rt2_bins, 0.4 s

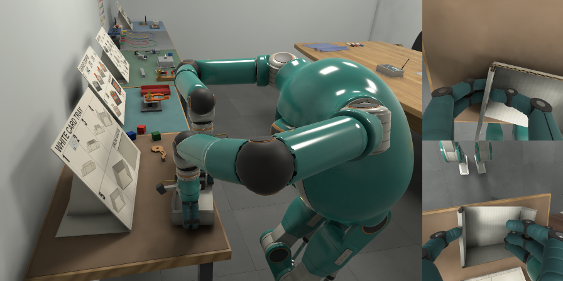R 396 35 77, -1 19 -98, 6 98 19, 70, tips 0 -58 134, 12 28 131, -12 29 131. L 453 120 11, 0 1 -100, -1 -100 -1, 1, tips 0 4 123, 12 -13 134, -12 -16 134. Base. Camera 540 810 629, -18 -86 -47, -98 20 2

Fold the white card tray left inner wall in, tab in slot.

0 124 125 129 121 128 123 192 128 137 121 128 131 128 128 131 128 135 144 129 133 126 130 255 128 130 131 128 129 126 128 129 127 128 128 128
